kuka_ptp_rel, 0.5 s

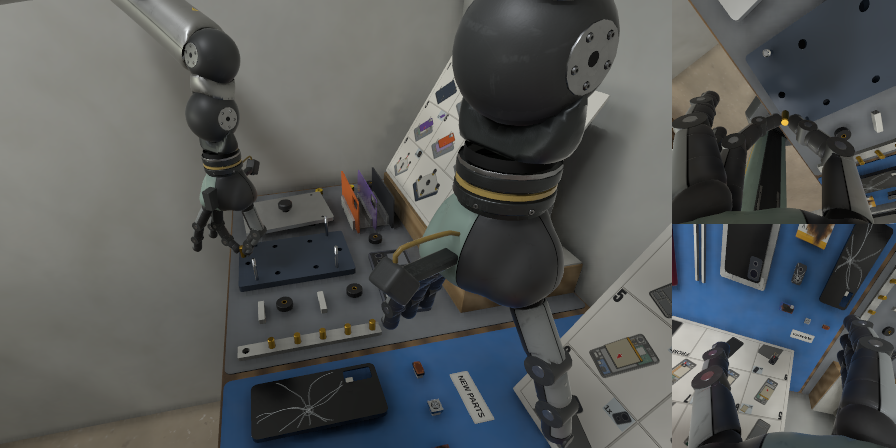R joints 120 47 -124 133 -68 7 81, 397 -219 193, 0 0 -100, 0 100 0, 126, tips 0 -75 145, 23 74 147, 0 74 147, -23 74 147. L joints 97 51 -124 129 -64 -14 -73, 364 240 66, 0 0 -100, 54 -84 0, 5, tips 0 13 145, 23 -78 145, 0 -9 146, -23 -78 145. Torso joints 758. Base. Camera 188 -349 464, 46 71 -53, 82 -57 -5

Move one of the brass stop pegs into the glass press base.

R: PTP_REL {A1 0.38, A2 0.04, A3 0.20, A4 0.19, A5 -0.21, A6 0.40, A7 0.18}
L: PTP_REL {A1 -2.88, A2 0.96, A3 1.41, A4 -2.14, A5 0.03, A6 -0.78, A7 -0.86}
L: GRIP(0.0)
L: SET_thumb({thumb_x 0.0, thumb_y -0.3, thumb_z -0.4})
L: SET_middle({middle_x 0.0, middle_y 1.6, middle_z 0.4})
SET_torso({t1 -2.6})
